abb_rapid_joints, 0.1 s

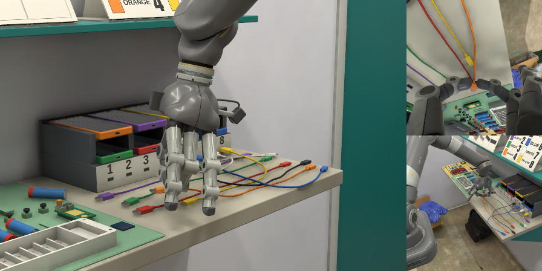R joints -60 52 -40 94 -106 -56 31, 574 380 36, 5 24 -97, -91 41 5, 8, tips 0 -17 158, 30 101 173, 0 14 160, -30 99 174. Torso joints 781. Camera -204 1061 352, 70 -68 -22, -70 -72 -1
MoveAbsJ [-60.4,51.5,-40.0,94.0,-105.5,-55.6,30.9], vmax, fine, tool0;
g_MoveTo 8.1;
Set_thumb [0.0,-17.2,158.5];
Set_index [30.3,101.2,173.4];
Set_middle [0.0,14.3,160.1];
Set_ring [-30.3,99.5,173.7];
Set_torso [780.7];

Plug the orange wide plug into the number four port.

MoveAbsJ [-61.1,52.5,-43.6,94.0,-105.0,-53.9,47.4], vmax, fine, tool0;
g_MoveTo 0.0;
Set_thumb [0.0,-3.3,150.3];
Set_index [30.3,96.2,175.4];
Set_middle [0.0,-6.7,147.1];
Set_ring [-30.3,95.4,175.7];
